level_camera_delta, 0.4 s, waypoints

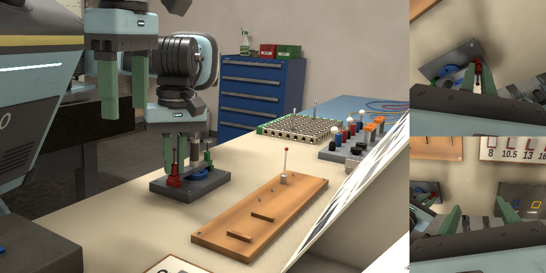R -104 98 513, 0 100 0, -31 0 -95, 70. L -50 251 694, 0 100 0, -96 0 -27, 13. Camera 310, 1 26 96, 100 -4 0

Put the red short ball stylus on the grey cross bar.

R500500500 L500500500500500500515
